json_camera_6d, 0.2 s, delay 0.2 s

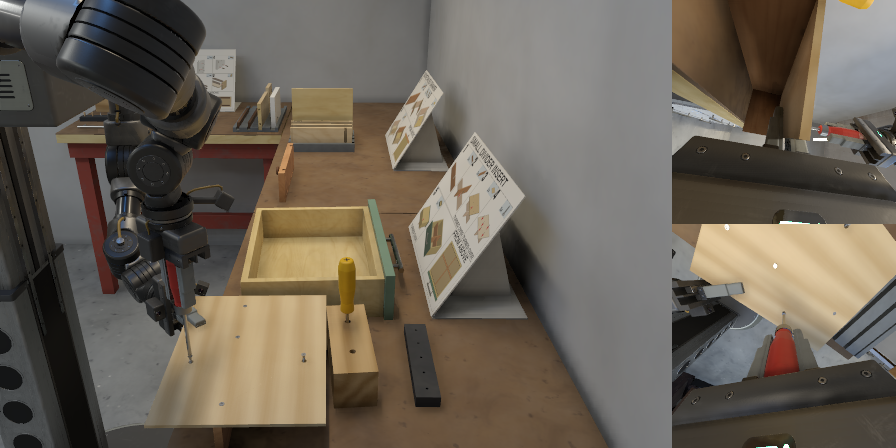R -233 106 844, 1 91 42, 75 27 -60, 27. L -243 177 995, 67 31 -68, 0 -91 -42, 5. Base. Camera 1469, 0 -91 -42
{"right": {"position": [-0.233, 0.106, 0.844], "rotation": [0.657, -0.323, 0.681, 0.754, 0.272, -0.598], "gripper": 0.027}, "left": {"position": [-0.243, 0.177, 0.995], "rotation": [0.745, -0.281, 0.605, 0.000, -0.907, -0.422], "gripper": 0.005}, "base": [0.000, 0.000, 0.000]}

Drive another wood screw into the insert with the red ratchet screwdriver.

{"right": {"position": [-0.233, 0.107, 0.847], "rotation": [0.986, 0.062, -0.152, -0.164, 0.417, -0.894], "gripper": 0.000}, "left": {"position": [-0.243, 0.178, 0.995], "rotation": [0.745, -0.282, 0.605, 0.001, -0.906, -0.423], "gripper": 0.000}, "base": [0.000, 0.000, 0.000]}
